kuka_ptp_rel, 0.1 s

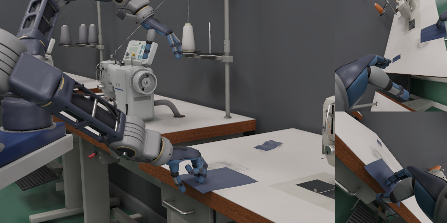R joints 49 72 58 113 -20 -12 -57, 741 -50 769, 28 28 -92, 66 64 39, 30, tips 17 7 105, 17 48 106, 3 50 106, -9 31 49. L joints 106 49 112 124 -63 49 31, 573 280 1035, 0 0 -100, -100 0 0, 81, tips 13 10 103, 18 -89 104, 3 -89 105, -11 -90 102. Torso joints 453. Camera 1007 -1174 1149, -27 94 -18, 96 27 -3

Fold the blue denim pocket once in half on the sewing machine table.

R: PTP_REL {A1 0.82, A2 1.41, A3 0.64, A4 0.19, A5 -1.16, A6 -0.36, A7 -0.45}
R: GRIP(27.7)
